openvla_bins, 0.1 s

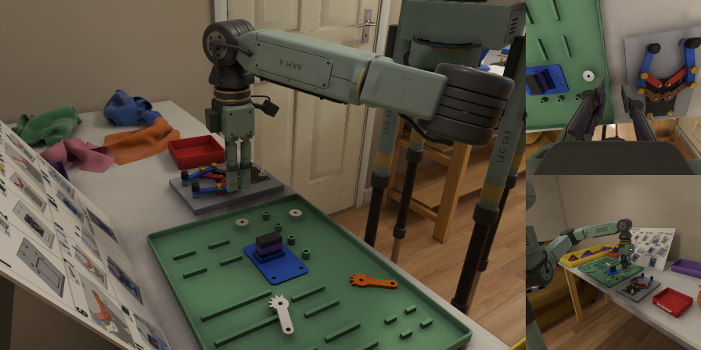R -53 3 770, 0 89 45, -38 -41 82, 27. Camera 436, 1 -89 -45

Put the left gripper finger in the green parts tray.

124 126 139 128 129 129 56
